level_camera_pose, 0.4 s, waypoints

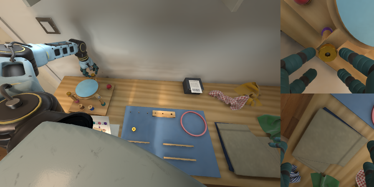R 542 433 5, 0 100 0, -52 0 85, 112, tips 19 -66 131, 19 66 131, -19 66 131, -19 -66 131. L -356 572 545, -5 100 5, -79 0 -62, 33, tips 19 24 131, 19 -24 131, -19 -24 131, -19 24 131. Base. Head 29 57. Camera 715, 0 84 54, 100 0 0
R635608251500600500448500585112t500500500i500500500m500500500r500500500 L411643386495600505421500438033t500500500i500500500m500500500r500500500 B500500500 E500500

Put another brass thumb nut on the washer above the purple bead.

R636608251500600501448499585112 L409643384493600501478500402032t500499500 E500499
